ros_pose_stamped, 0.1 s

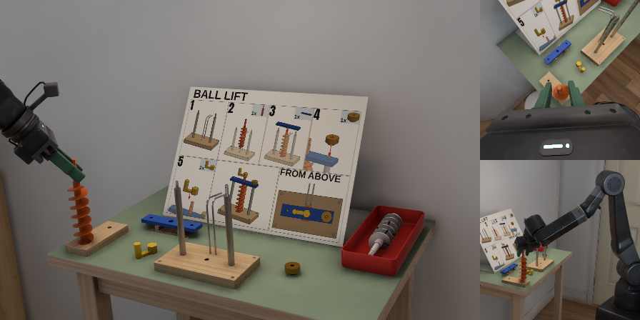R 510 271 163, 57 -26 -78, -43 -90 0, 32. Camera -67 -748 531, 68 67 -31, 69 -72 -5
pose: {position: {x: 0.5098, y: 0.2709, z: 0.1631}, orientation: {x: 0.921, y: -0.206, z: 0.323, w: 0.071}}
gripper: {position: 0.0324}

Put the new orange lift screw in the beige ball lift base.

pose: {position: {x: 0.5100, y: 0.2707, z: 0.1634}, orientation: {x: 0.921, y: -0.207, z: 0.322, w: 0.071}}
gripper: {position: 0.0004}
